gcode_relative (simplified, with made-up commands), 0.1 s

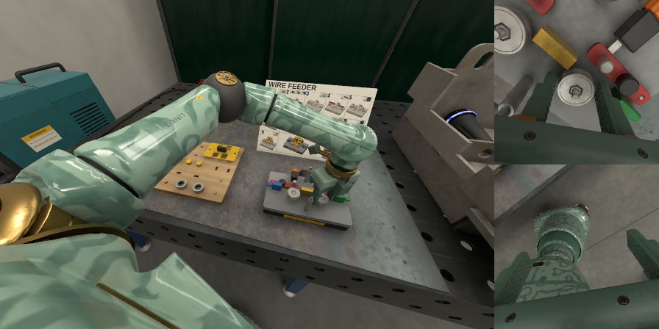R 335 -195 332, 0 0 -100, 0 -100 0, 110. L 514 26 72, 0 1 -100, 78 -63 -1, 45. Base. Head 35 44. Camera 147 47 494, 59 41 -70, 57 -82 0

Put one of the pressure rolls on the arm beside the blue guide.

T2 G91 G1 X-0.3 Y0.0 Z4.6 A0.0 B0.0 C0.0 S53.0
